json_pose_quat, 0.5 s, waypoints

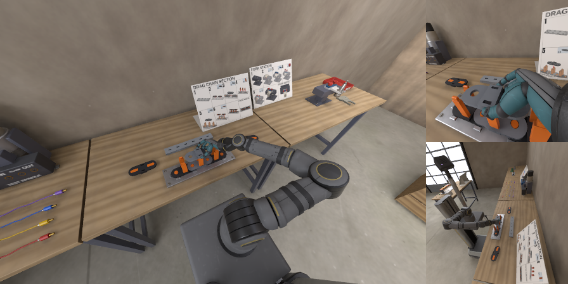R 431 -5 114, -1 80 -60, 100 1 0, 34, tips 13 8 104, 12 71 105, 5 38 53. Base. Head -26 49. Camera 10 124 686, 60 -29 -75, -44 -90 0
{"arm": {"position": [0.431, -0.005, 0.114], "rotation": [0.318, -0.632, -0.634, -0.313], "gripper": 0.034, "thumb": [0.013, 0.008, 0.104], "index": [0.012, 0.071, 0.105], "middle": [0.005, 0.038, 0.053]}, "base": [0.000, 0.000, 0.000], "head": [-0.450, 0.849]}

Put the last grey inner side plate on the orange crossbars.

{"arm": {"position": [0.430, -0.006, 0.106], "rotation": [0.315, -0.629, -0.635, -0.318], "gripper": 0.018, "thumb": [0.014, 0.023, 0.102], "index": [0.014, 0.055, 0.103]}, "head": [-0.448, 0.849]}
